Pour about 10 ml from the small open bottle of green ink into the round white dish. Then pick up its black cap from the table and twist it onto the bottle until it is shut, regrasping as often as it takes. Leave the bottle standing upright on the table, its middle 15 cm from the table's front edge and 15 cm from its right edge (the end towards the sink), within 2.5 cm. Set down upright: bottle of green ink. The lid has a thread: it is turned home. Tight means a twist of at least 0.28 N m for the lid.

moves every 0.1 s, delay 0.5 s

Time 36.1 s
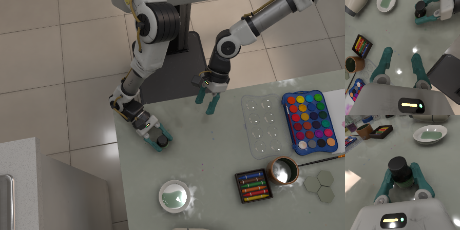C572 R496728300569530434431499427033e492644357 L525702323475576440452544576042e595619387

R490495509
R483490517500500501500
R477485522502501502500
R473478526506502505500
R472473526510504508500
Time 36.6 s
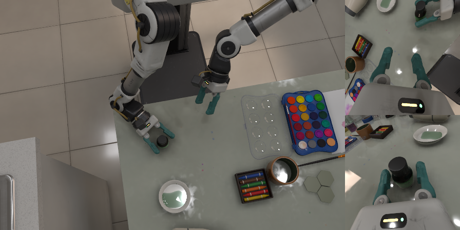C572 R496728300569530434431499427056e492644357 L525702323475576440452544576042e595619387

R473469525513506511500e511456509
R474468523514507512500
R477470521513506512500
R480474519511505510500
R485481514509504507500
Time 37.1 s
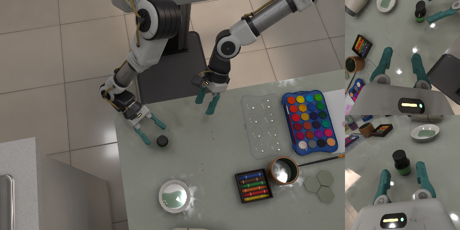C572 R486722309566536434430500429056e495635358 L525702323475576440452544576042e595619387

R490487509506503505500
R495493505
R499498502501500501500
hold
hold
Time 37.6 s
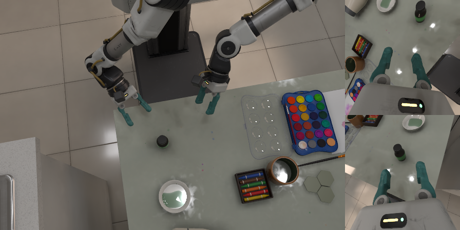C572 R475708320551560438423500436056e499617364 L525702323475576440452544576042e595619387

R499499501
hold
hold
hold
hold
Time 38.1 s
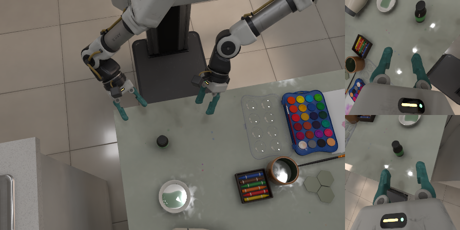C572 R474706321548564440422500438056e500615366 L525702323475576441452543576042e595619387

hold
hold
hold
hold
hold
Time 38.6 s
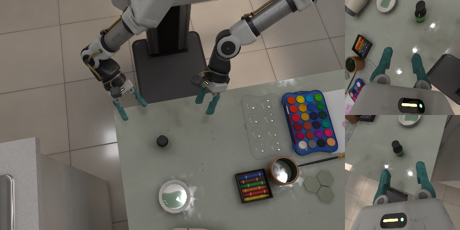C572 R473706321548564440422500438056e500615366 L525702323475576440452544576042e595619387

hold
hold
hold
hold
hold
